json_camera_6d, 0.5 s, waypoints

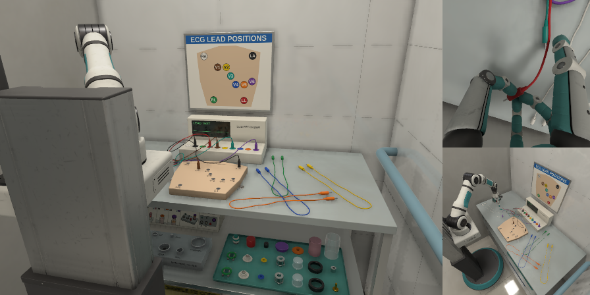R -509 31 1405, 3 94 35, -65 28 -71, 10, tips 0 -12 130, 94 -31 143, 7 11 131, -7 12 131, -100 -32 140. Base. Camera 570, -3 -94 -35
{"arm": {"position": [-0.509, 0.031, 1.405], "rotation": [0.759, 0.206, -0.618, -0.651, 0.282, -0.705], "gripper": 0.010, "thumb": [0.000, -0.012, 0.130], "index": [0.094, -0.031, 0.143], "middle": [0.007, 0.011, 0.131], "ring": [-0.007, 0.012, 0.131], "little": [-0.100, -0.032, 0.140]}, "base": [0.000, 0.000, 0.000]}

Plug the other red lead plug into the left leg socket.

{"arm": {"position": [-0.545, -0.019, 1.405], "rotation": [0.106, 0.345, -0.933, -0.994, 0.065, -0.089], "gripper": 0.000, "thumb": [0.000, -0.005, 0.124], "index": [0.094, -0.031, 0.143], "middle": [0.003, 0.004, 0.125], "ring": [-0.003, 0.004, 0.125], "little": [-0.099, -0.032, 0.140]}, "base": [0.000, 0.000, 0.000]}
